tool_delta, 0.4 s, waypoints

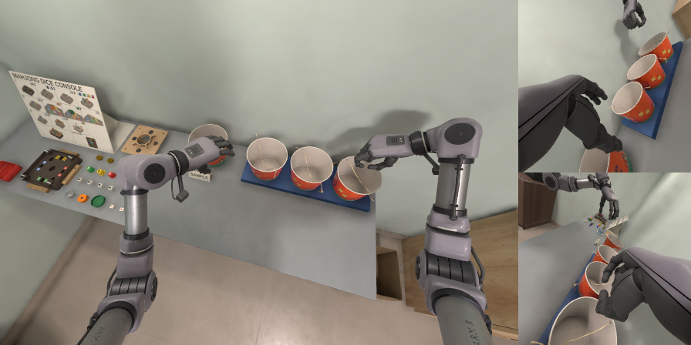R 334 540 307, -15 99 -1, -95 -14 27, 5, tips 16 32 108, 22 61 110, 5 43 74, -11 40 66, -27 37 59. L -127 528 320, 16 92 35, -77 34 -55, 78, tips 15 0 125, 25 -94 126, 5 -93 125, -15 -94 122, -38 -92 107. Base. Head 0 62. Camera 1596, 0 88 47, 100 0 0

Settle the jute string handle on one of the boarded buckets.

R464475539513481485501t500500500i500500500m500500500r500500500l500500500 L478584455505498508518t500512498i501489499m500488500r498487500l498491496 B500500500
